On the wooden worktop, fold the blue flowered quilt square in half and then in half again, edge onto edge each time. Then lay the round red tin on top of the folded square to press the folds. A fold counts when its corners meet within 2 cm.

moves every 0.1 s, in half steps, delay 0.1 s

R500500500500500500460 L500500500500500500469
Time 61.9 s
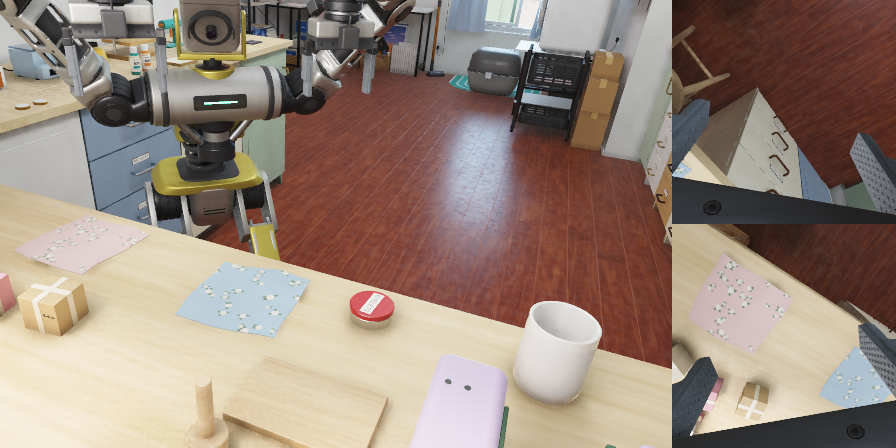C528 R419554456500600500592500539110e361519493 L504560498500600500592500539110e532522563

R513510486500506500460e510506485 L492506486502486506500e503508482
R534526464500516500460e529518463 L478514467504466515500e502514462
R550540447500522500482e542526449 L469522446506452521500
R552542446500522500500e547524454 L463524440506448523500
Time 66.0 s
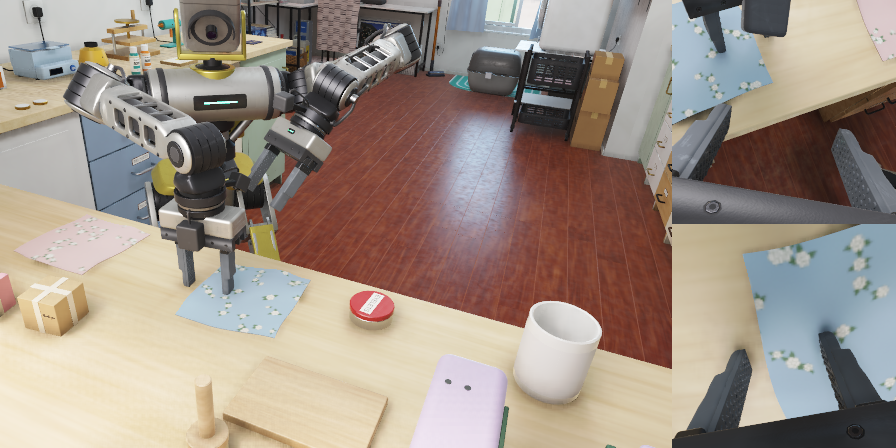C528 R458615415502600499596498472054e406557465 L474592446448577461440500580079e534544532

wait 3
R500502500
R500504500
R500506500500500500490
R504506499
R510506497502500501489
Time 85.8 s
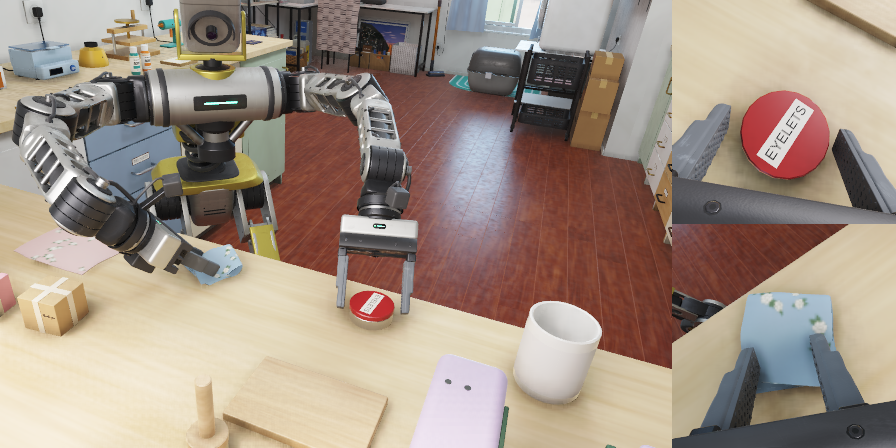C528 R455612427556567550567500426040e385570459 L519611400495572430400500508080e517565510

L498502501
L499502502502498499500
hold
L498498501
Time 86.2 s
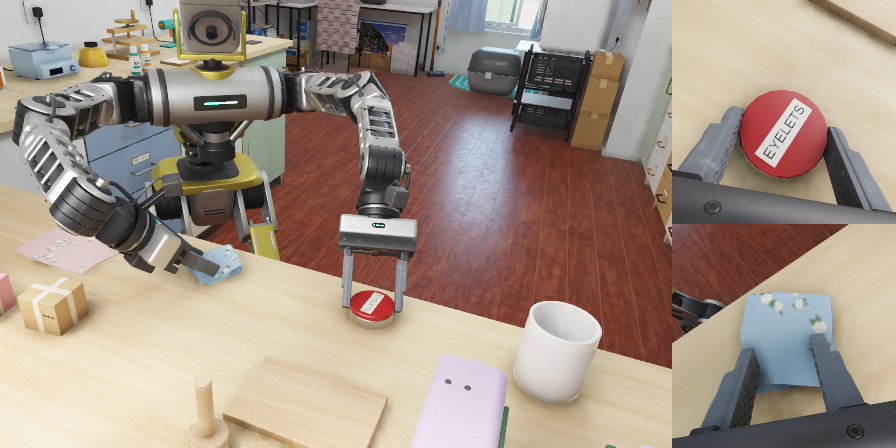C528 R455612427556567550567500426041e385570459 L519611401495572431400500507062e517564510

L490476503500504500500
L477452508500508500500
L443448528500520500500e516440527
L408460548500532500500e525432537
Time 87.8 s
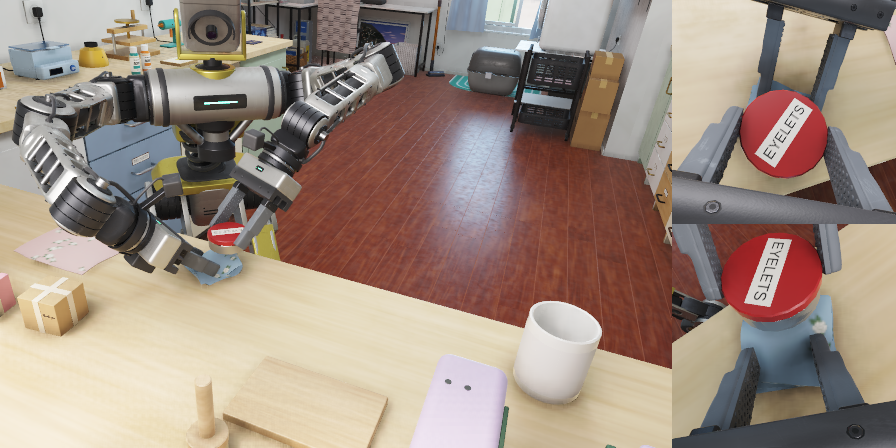C528 R455612427556567550567500426041e385570459 L462602431448572454433500574062e524551519

L501504498
L501520498
L501538498
L499544498
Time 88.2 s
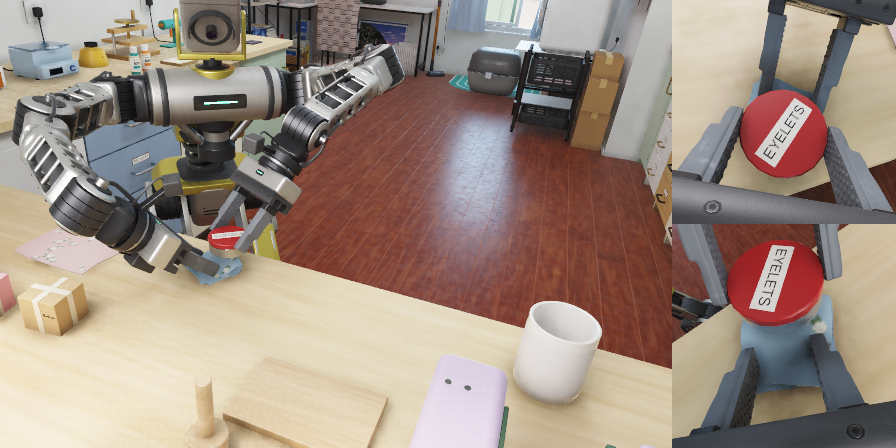C528 R455612427556567550567500426040e385570459 L462606431448572454433500575062e525553518

R498506499 L499534498
R498488499 L500520500
R492466494 L500506500
R475454476 L498492499
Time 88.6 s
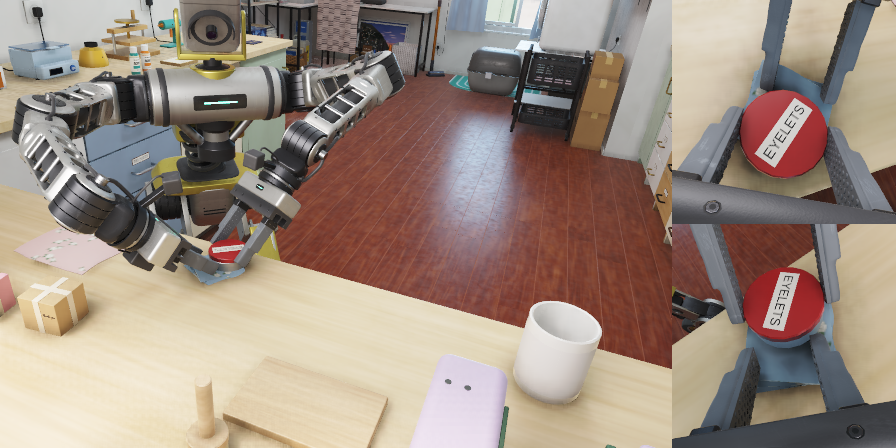C528 R455609426555567550567500426040e385569459 L462610431448571453433500575062e525555518

R451458459 L494480493
R425458461 L481484483
R409456471 L473498476
R410460481 L479516483
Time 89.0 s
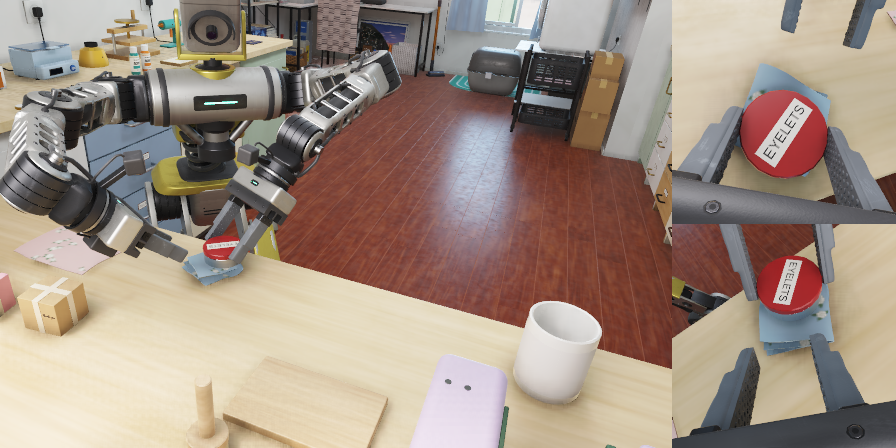C528 R440599419555567549567500425040e386567459 L459608428448572454433500575062e521555515

R426474489 L493524491
R458486497 L501518498
R485496500
L502510501
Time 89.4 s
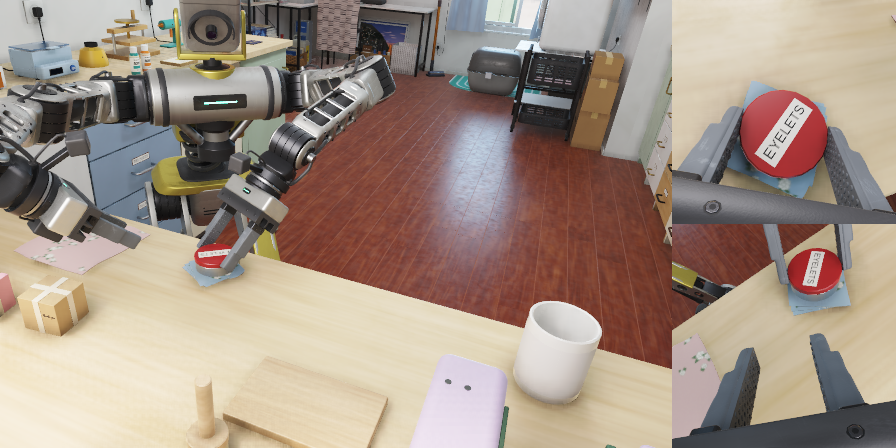C528 R430595417555567549567500426040e382566460 L458610427448571453433500575062e520557514

hold
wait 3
R501502498
hold
hold
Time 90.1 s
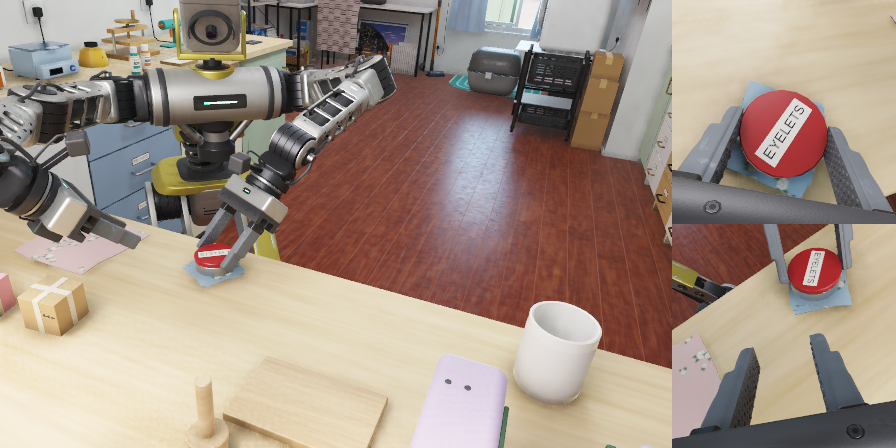C528 R430596417555567549567500426040e383566459 L458610427448571453433500575062e521557514

hold
L502508499501500498518
L504506499501500498520
L502502499
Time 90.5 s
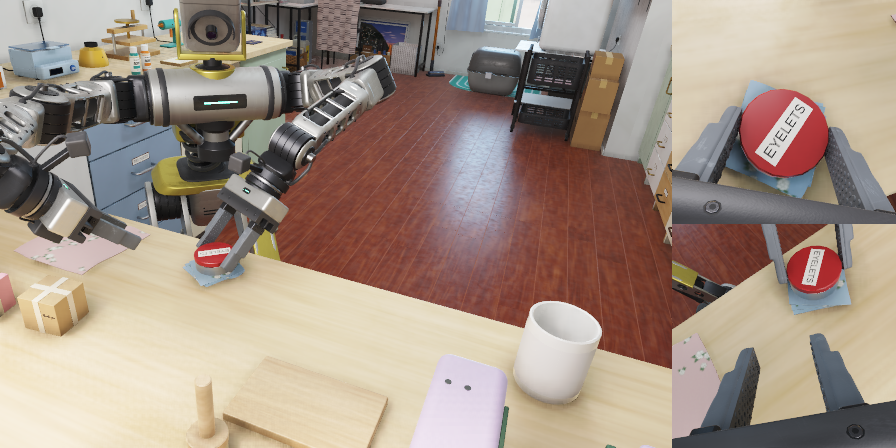C528 R430596417555567550567500426040e383566459 L458611427449572454433500575082e520557514

L501486502
L506468507e503478510
L516452512e512470520
L531438529e528462534
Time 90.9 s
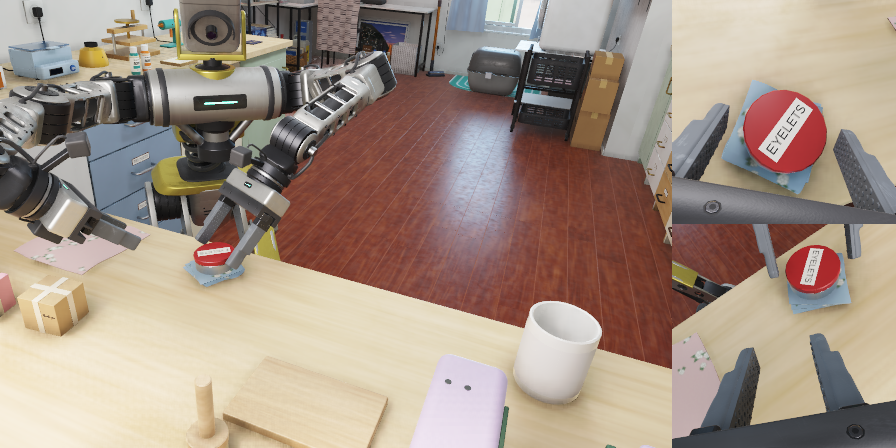C528 R430596417555567550567500426040e383566459 L459605428449572453433501574082e521553516

L547432543e543460550
L560436554e554464562
L564448559500498500500e556470568
L556466551501488502500e542468563
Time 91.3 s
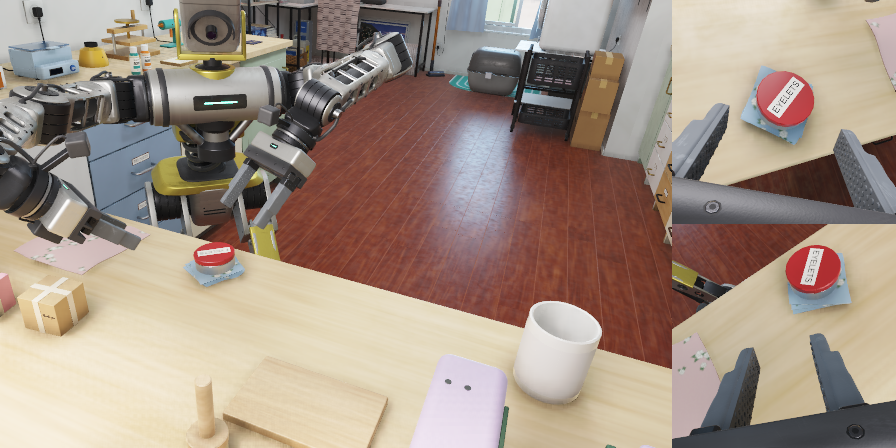C528 R430596417555567550567500426040e383566459 L471591439449572453433501574082e532545529

L541482536501480502500e523466552
L522494519502484499500e508478529
Le501492510
hold
